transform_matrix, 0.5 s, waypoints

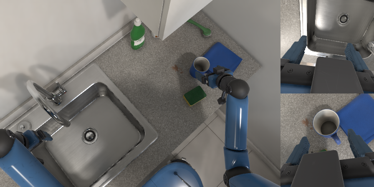R 483 -512 1043, 57 -26 -78, -42 -91 0, 94. L 683 216 1152, 0 0 -100, 0 -100 0, 94. Camera 417 -33 1978, 20 -19 -96, -66 -75 1
right matrix: 0.708 -0.416 0.571 0.483 -0.324 -0.909 -0.261 -0.512 0.628 0.000 -0.778 1.043; gripper: 0.094
left matrix: 1.000 0.000 -0.001 0.683 0.000 -1.000 0.000 0.216 -0.001 0.000 -1.000 1.152; gripper: 0.094

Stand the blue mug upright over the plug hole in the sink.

right matrix: 0.708 -0.416 0.571 0.546 -0.324 -0.909 -0.261 -0.541 0.628 0.000 -0.778 0.966
left matrix: 1.000 0.000 0.000 0.683 0.000 -1.000 0.000 0.216 0.000 0.000 -1.000 1.152
